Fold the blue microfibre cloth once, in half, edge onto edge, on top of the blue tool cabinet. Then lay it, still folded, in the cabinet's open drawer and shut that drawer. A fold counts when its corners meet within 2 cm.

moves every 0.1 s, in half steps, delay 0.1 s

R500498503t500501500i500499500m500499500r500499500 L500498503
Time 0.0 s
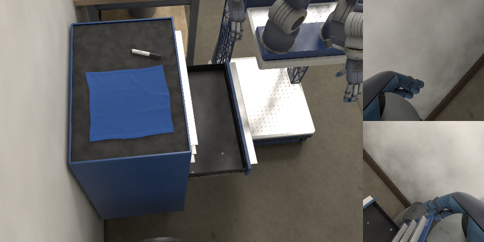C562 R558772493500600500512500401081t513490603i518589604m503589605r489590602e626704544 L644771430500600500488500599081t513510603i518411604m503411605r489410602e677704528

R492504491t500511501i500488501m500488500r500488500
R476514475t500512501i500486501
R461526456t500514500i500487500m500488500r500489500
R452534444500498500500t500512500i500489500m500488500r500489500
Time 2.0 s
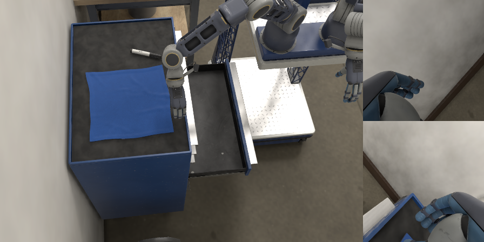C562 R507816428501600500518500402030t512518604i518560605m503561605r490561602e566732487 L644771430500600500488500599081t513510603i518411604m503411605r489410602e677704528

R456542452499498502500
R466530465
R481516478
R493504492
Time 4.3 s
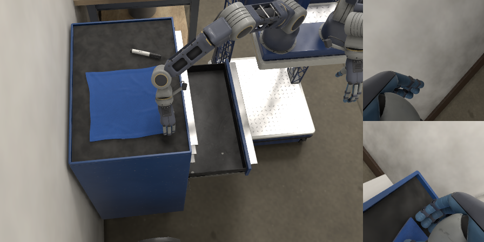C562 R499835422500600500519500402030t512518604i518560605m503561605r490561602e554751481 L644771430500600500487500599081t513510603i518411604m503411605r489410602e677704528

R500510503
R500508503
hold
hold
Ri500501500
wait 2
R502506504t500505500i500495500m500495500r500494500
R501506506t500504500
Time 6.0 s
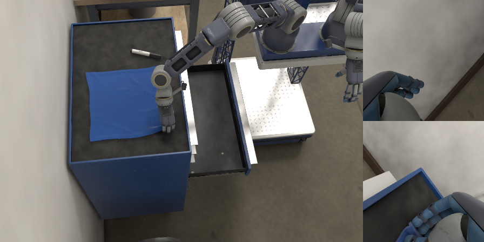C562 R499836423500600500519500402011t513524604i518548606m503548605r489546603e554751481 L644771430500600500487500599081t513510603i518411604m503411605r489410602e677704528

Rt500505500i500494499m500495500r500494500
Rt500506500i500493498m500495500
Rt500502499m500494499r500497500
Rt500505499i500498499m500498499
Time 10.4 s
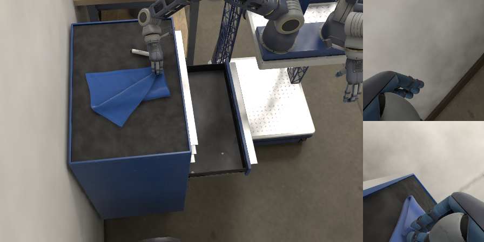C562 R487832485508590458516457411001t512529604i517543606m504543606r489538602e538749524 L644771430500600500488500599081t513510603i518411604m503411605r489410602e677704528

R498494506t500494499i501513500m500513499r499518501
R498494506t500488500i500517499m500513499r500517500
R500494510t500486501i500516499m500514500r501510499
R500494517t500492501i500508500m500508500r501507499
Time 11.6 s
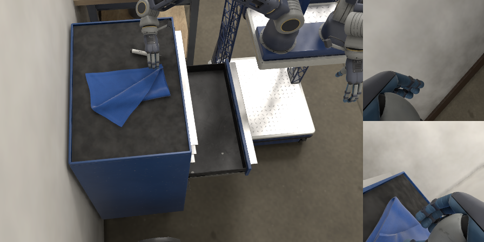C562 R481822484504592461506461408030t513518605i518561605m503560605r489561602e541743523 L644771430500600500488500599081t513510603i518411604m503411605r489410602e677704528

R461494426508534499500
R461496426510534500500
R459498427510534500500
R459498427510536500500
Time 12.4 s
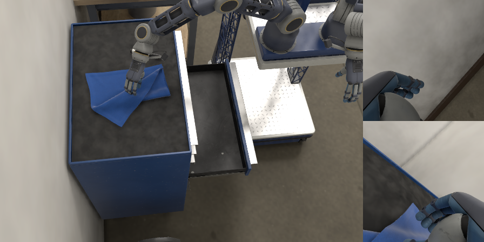C562 R465822454491597476461474412030t513518605i518561606m503560605r489561602e545744505 L644771430500600500487500599081t513510603i518411604m503411605r489410602e677704528

R460500423508534496500
R458502429508534496500
R459504435508534496500
R463504440506530495500
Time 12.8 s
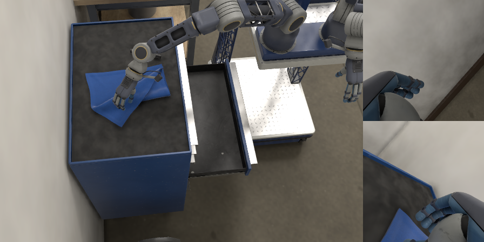C562 R456823438490598485439482423030t513518605i518561605m503560605r489561602e547752491 L644771430500600500488500599081t513510603i518411604m503411605r489410602e677704528

R471502451505524496500
R479502464504518498500
R489500482
hold
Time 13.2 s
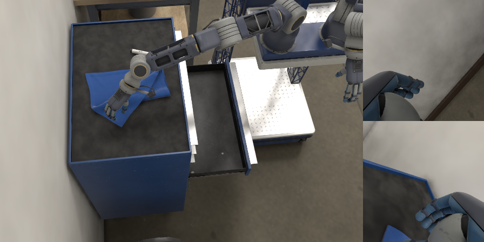C562 R450824427490599490427486433030t513518605i518561606m503560605r489561602e546767480 L644771430500600500488500599081t513510603i518411604m503411605r489410602e677704528

hold
hold
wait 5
R500506503501500498500
R500524500508500493500
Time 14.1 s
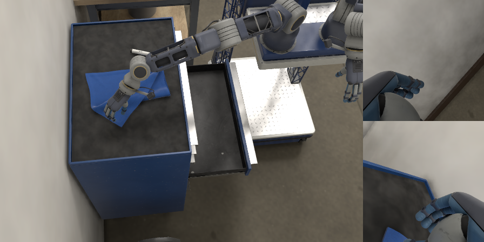C562 R450824428490599490427486433030t513518605i518561606m503560605r489561602e546768480 L644771430500600500487500599081t513510603i518411604m503411605r489410602e677704528

R500538500510500490500
R501542498508500489500
R502536501505502494500
R502530501
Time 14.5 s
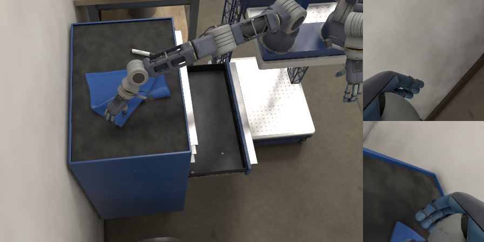C562 R450833427497600497426495432030t513518605i518561606m503560605r489561602e543779481 L644771430500600500488500599081t513510603i518411604m503411605r489410602e677704528

R502520501500500500500
R500512503
R500508503
hold
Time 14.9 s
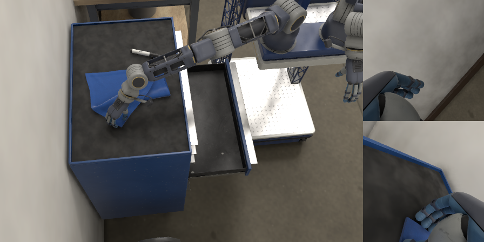C562 R450836427497600497426496433030t513518605i518561606m503560605r489561602e542780481 L644771430500600500488500599081t513510603i518411604m503411605r489410602e677704528

hold
hold
hold
R502506504t500505500i500494500m500495500r500495500
R502506507
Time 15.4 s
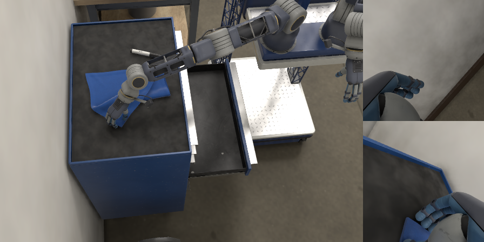C562 R450836427497600497426496433030t513518605i518561606m503560605r489561602e542780481 L644771430500600500487500599081t513510603i518411604m503411605r489410602e677704528

R502506507t500505500i500494500m500495500r500495500
R502506507t500505500i500494500m500495500r500495500
R502506507500500500500i500494500m500495500r500495500
R502504507t500504500i500494500m500495500r500495500
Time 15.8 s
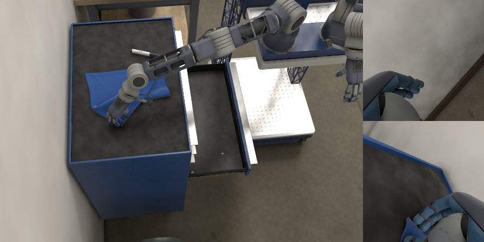C562 R451836428497600497426496433016t513523605i518552606m503553605r489553602e543778480 L644771430500600500487500599081t513510603i518411604m503411605r489410602e677704528

R502504507t499505500i500494500m500495500r500495500
R502506507t499505500i500494500m500495500r500495500
R502504507t499505500i500493499m500495500r500495500
Rt500506500i500492499m500495500r500495500
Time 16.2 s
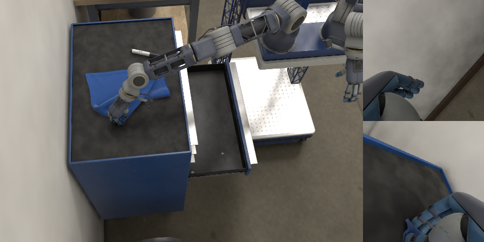C562 R451836429497600497426496433007t513527605i518547606m503548605r489548602e543777480 L644771430500600500488500599081t513510603i518411604m503411605r489410602e677704528

Rt500506500i500493498m500495500r500495500
Rt500502499m500494499r500495500
Ri499496499m500493499r500495500
Rt501508498m501498499r500495500
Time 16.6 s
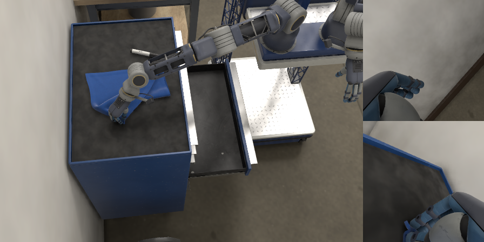C562 R451836429497600497426496433003t512528605i519543606m503543606r489542602e544776480 L644771430500600500488500599081t513510603i518411604m503411605r489410602e677704528

R502506504t502517495i498492497m501497498
Rt503525491i498488495m501495496
Rt503526490i498487494m500493496
R500502503
R499486504500506500500i499486494m501493496
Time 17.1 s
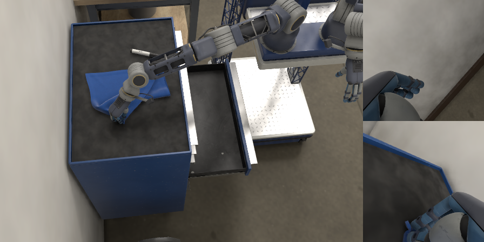C562 R451836429497600497426496433000t512530605i517544606m503543606r489538602e544776480 L644771430500600500488500599081t513510603i518411604m503411605r489410602e677704528

R497464510499512502500
R492438517493516502500
R486424529488520503500
R475422544480524503500
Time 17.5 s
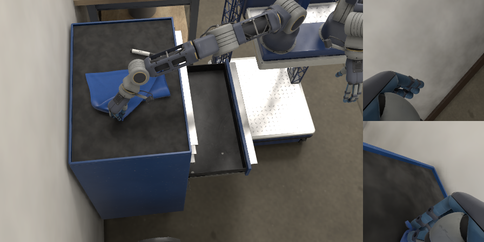C562 R450827431496600494420493440000t512531605i518544606m503543606r489538602e546768480 L644771430500600500488500599081t513510603i518411604m503411605r489410602e677704528

R465426554477526500500
R461436566476526502500
R462446574476524505500
R461462578476524505500
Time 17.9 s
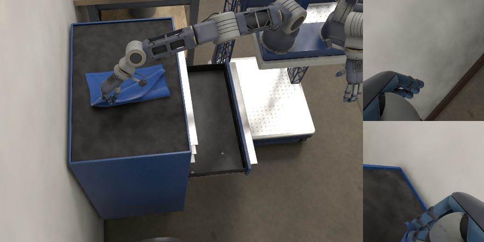C562 R442813442492597479411484458000t511531605i518544606m503544606r489538602e545759487 L644771430500600500487500599081t513510603i518411604m503411605r489410602e677704528

R456478582475524506500
R453498583476524509500e483492542
R455514581477524510500
R460534570478522509500
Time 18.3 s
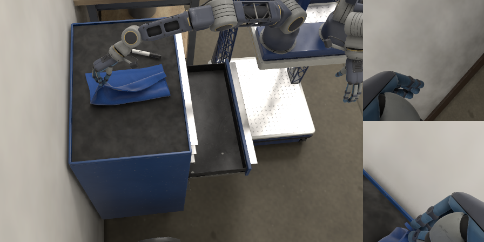C562 R433809457484593466406474475000t511532605i518544606m503544606r489538602e542756494 L644771430500600500487500599081t513510603i518411604m503411605r489410602e677704528

R464540558481520508500
R473542542487514508500
R483534530494508505500
R492520517496504502500
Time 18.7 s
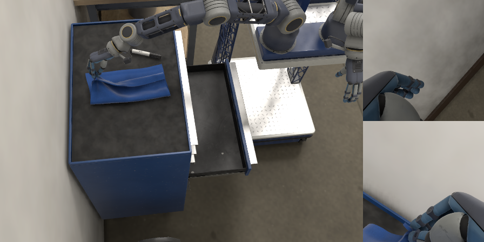C562 R424819469472586457406466493000t511532605i518544606m503545606r489538602e536761505 L644771430500600500487500599081t513510603i518411604m503411605r489410602e677704528

hold
R502498501
hold
hold
hold
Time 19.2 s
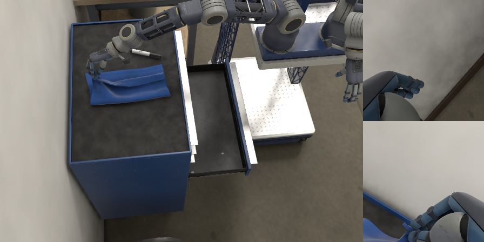C562 R424820470472585456406466495000t511532605i518544606m503545606r489538602e535761506 L644771430500600500488500599081t513510603i518411604m503411605r489410602e677704528

R496514509
R489530514
R486540515
R488540513
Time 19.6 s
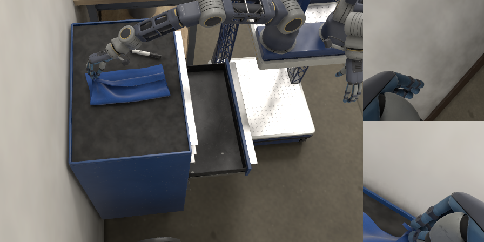C562 R422826472472585456406466495000t511532605i518544606m503545606r489538602e533766507 L644771430500600500487500599081t513510603i518411604m503411605r489410602e677704528

R490538510
R494528505
R498514503
hold
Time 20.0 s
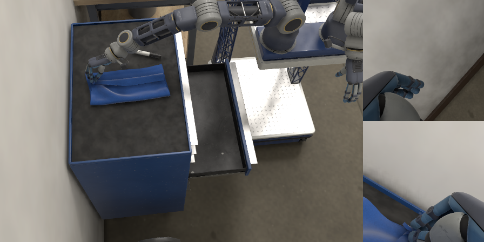C562 R420833473472585456406466495000t511532605i518544606m503545606r489538602e531772508 L644771430500600500487500599081t513510603i518411604m503411605r489410602e677704528

hold
R500494503r500501500
R499492504t503513495i499494497m500499498r499507501
R499490504t502495499i500513501m500512499r498517502
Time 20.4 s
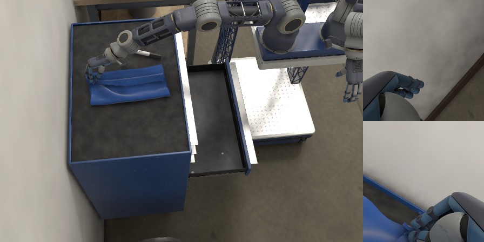C562 R420832473472585456406466495000t511532605i518544606m503545606r489538602e531772508 L644771430500600500488500599081t513510603i518411604m503411605r489410602e677704528

R500486507t502481500i500520500m500518500r498525501
R500472510t502478500i500519499m500515499r500522500
R504458511i500513498m500512500r501512498
R520458503505500496500t500493500i500506499r502506498
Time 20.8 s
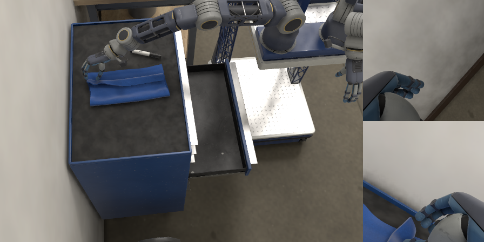C562 R420827474472585456406466495038t513513604i518565605m503563605r488565603e532769508 L644771430500600500488500599081t513510603i518411604m503411605r489410602e677704528

R543470492513498492500i500502500
R570484477521498488500
R588494466524498485500t500501500
R597498460526496482500
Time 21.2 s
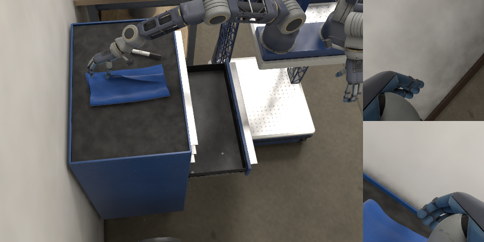C562 R433823470479592467404474489043t513511605i518567605m503567605r489567602e541754500 L644771430500600500487500599081t513510603i518411604m503411605r489410602e677704528

R598500463529496482500
R596500462529496482500
R596502462528496483500
R592500464526496482500
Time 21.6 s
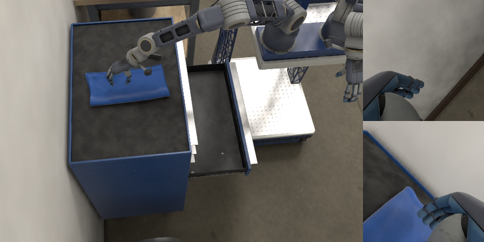C562 R451824464490598484402487483042t513512605i518567605m503567605r489567602e551747488 L644771430500600500488500599081t513510603i518411604m503411605r489410602e677704528

R582500467525498484500
R558518479518498489500
R534534495509498494500
R511538518e494510495
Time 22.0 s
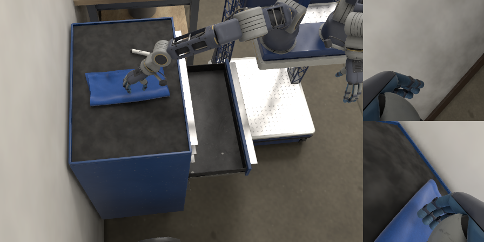C562 R467828459500600499402499480042t513512605i518567605m503567605r489567602e565746474 L644771430500600500488500599081t513510603i518411604m503411605r489410602e677704528

R499532532501500498500e483508510 L500498503
R489518544
R489504552
R490494557
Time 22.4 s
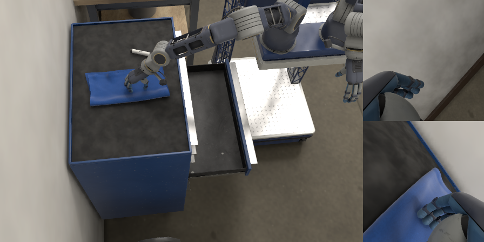C562 R466833465500600500402500481042t513512605i518567605m503567605r489567602e562747476 L644771430500600500487500599081t513510603i518411604m503411605r489410602e677704528

R493492560
R491494558
R492492554 L503498502
R496476542
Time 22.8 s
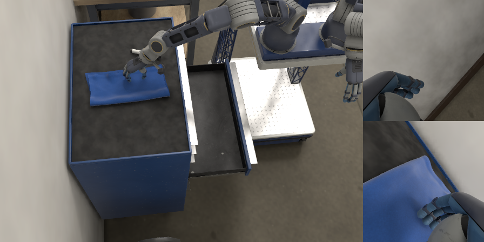C562 R463832478500600500402500481042t513512605i518567605m503567605r489567602e557742486 L644771430500600500488500599081t513510603i518411604m503411605r489410602e677704528

R505456524
R528452506
R555458493
R573470489
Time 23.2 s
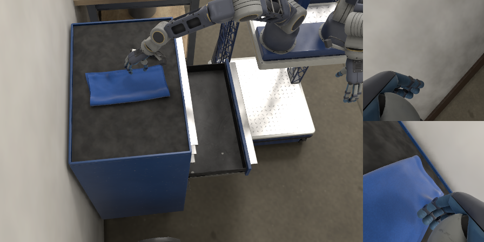C562 R467824481500600500402500480042t513512605i518567605m503567605r489567602e560737488 L644771430500600500487500599081t513510603i518411604m503411605r489410602e677704528

R580482487
R571490488 L500498503
R556494492e538474499
R530496497
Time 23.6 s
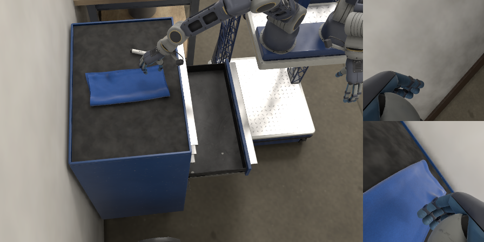C562 R483820478500600500402500481042t513512605i518567605m503567605r489567602e573726489 L644771430500600500488500599081t513510603i518411604m503411605r489410602e677704528

hold
R500498503
hold
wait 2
R474502501499500502500t500512500i500488500m500488500r500488500
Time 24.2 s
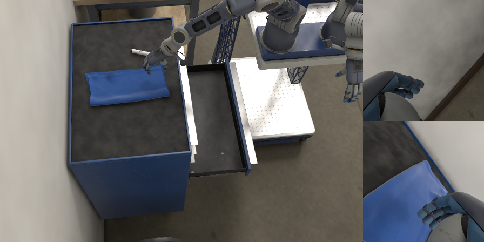C562 R485820477500600500402500480042t513512605i518567605m503567605r489567602e574725489 L644771430500600500487500599081t513510603i518411604m503411605r489410602e677704528

R446504499499498504500
R420506500499498504500t500503499i500498499m500499499r500493500
R406506502499498504500t501510498i500495499m500497499r500496500
R395506504498498506500t500502500i500497500
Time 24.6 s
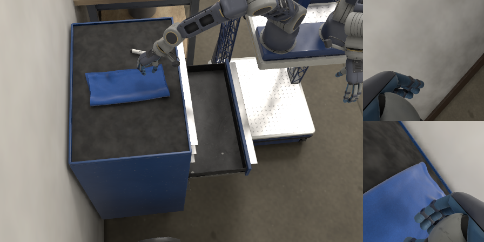C562 R474821477498600500402498480024t513521604i518557605m503557605r489557602e568731487 L644771430500600500488500599081t513510603i518411604m503411605r489410602e677704528

R388506503498498506500t501510498i499492499m500494499
R388506503498498506500t501514495i499490497m500494498
R390506500497498508500t500501500i500499500m500500501
R397506501497500508500t500504499i500498499m500499500
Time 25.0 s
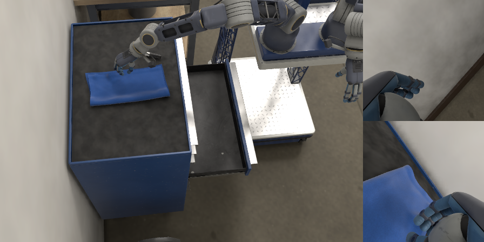C562 R448824477494600499403494478005t514533601i517549603m503552604r489555602e549752487 L644771430500600500488500599081t513510603i518411604m503411605r489410602e677704528

R406506499498500506500t499491503i501506502m500502501
R423504500498498506500
R444504501
R470500500
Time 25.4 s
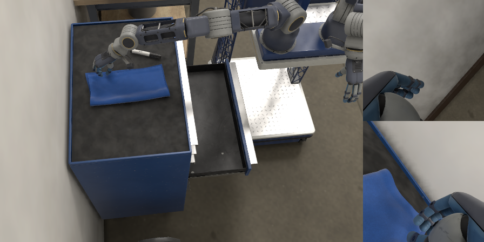C562 R431825476491600498403491477014t513527604i518553605m503554605r489555602e539767492 L644771430500600500488500599081t513510603i518411604m503411605r489410602e677704528

hold
hold
hold
hold
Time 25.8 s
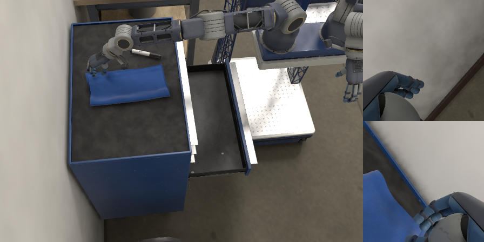C562 R427826476490599497403490477017t513525604i518555605m503554605r489555602e536773495 L644771430500600500487500599081t513510603i518411604m503411605r489410602e677704528

hold
R502498501
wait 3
R502504501501500498500
R502516501501500496500
R502526501502500494500
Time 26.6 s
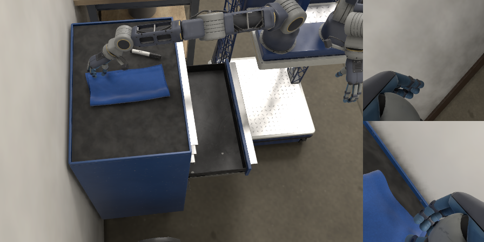C562 R427827475491600498403491477017t513525604i518555605m503554605r489555602e535773495 L644771430500600500487500599081t513510603i518411604m503411605r489410602e677704528

R500530500502500494500
R502526501501500496500
R500520503
R500514503
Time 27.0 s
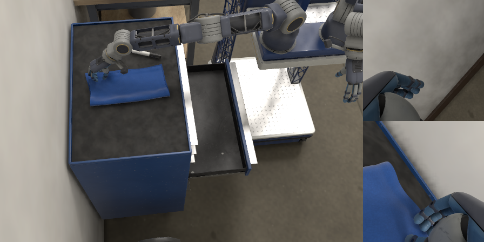C562 R427833475495600499403495477017t513525604i518555605m503554605r489555602e534779497 L644771430500600500488500599081t513510603i518411604m503411605r489410602e677704528

R500508503
hold
R502500501
R500502503
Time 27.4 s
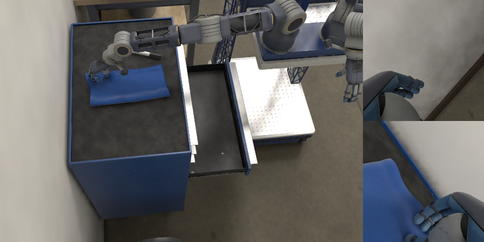C562 R427835475495600499403495477017t513525604i518555605m503554605r489555602e533780497 L644771430500600500488500599081t513510603i518411604m503411605r489410602e677704528

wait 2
Rt500499501
Ri499500500
Rt500504500i500495500m500496500r500495500
Rt500506500i500495500
Ri500494500m500496501r500495500
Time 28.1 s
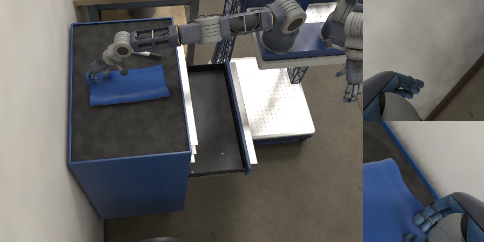C562 R427835475495600499403495477016t513525605i518554605m503554605r489554602e533781497 L644771430500600500488500599081t513510603i518411604m503411605r489410602e677704528

R502500501t500506500i500494500m500496501r500495500
R502502501t500506500i500494500m500495500r500495500
Rt500507499i500493499m500494499r500495500
Rt500508499i500492499m500493499r500495500
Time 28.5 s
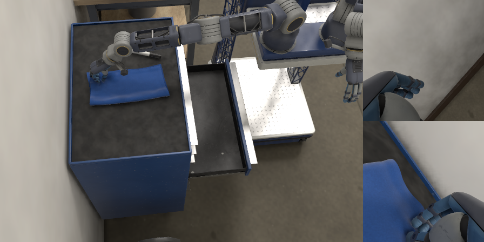C562 R427835475495600499403495477006t513529605i518548606m503549606r489547602e533781497 L644771430500600500488500599081t513510603i518411604m503411605r489410602e677704528

Rt500507499i500493498r500495500
Rt500504499i499493498m500494500r500494500
Ri499498500m500494500
Rt500511497i499496499m500498499
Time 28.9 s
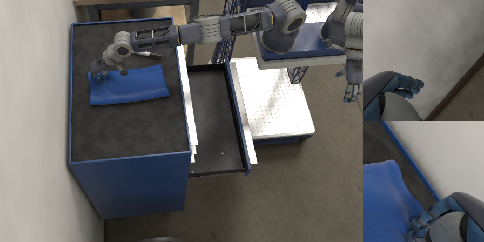C562 R427835475495600499403495477000t513531606i518544606m503543606r489541603e533781497 L644771430500600500488500599081t513510603i518411604m503411605r489410602e677704528

R502502504t501520494i499491497m501497497
Rt502528490i499487495m501494496
Rt503528488i498486493m501493496
Rt503527489
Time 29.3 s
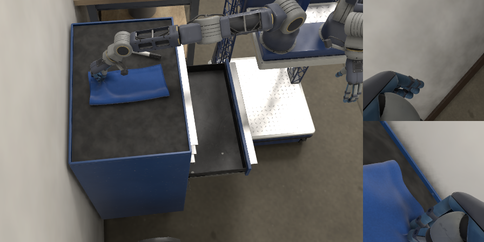C562 R427835475495600499403495477000t513534606i519542606m503542606r489538603e533781497 L644771430500600500487500599081t513510603i518411604m503411605r489410602e677704528

R502500501i496493497
Rm501490495
Rt503520491
hold
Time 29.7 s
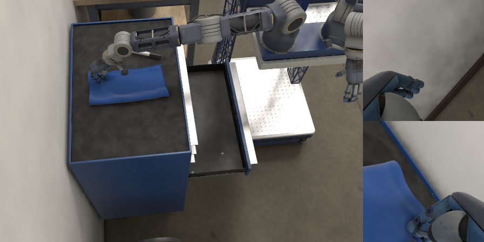C562 R427835475495600499403495477000t513541604i521537604m503545607r489538602e533780497 L644771430500600500488500599081t513510603i518411604m503411605r489410602e677704528

hold
R503488502t503520491i495491496m501488495
R505468504500500497500
R520460507501500496500
R539464512502500494500i496489495
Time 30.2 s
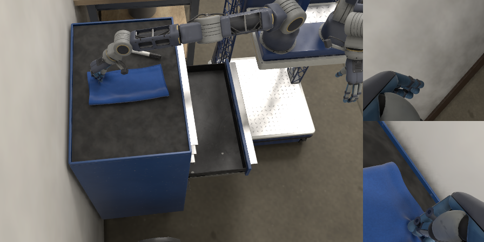C562 R427831475496600499403496477000t513542604i520539604m505545608r489538602e534776496 L644771430500600500487500599081t513510603i518411604m503411605r489410602e677704528

R548470509502500494500t503520490
R543474509501500496500
R530482507500500497500
Ri498488494
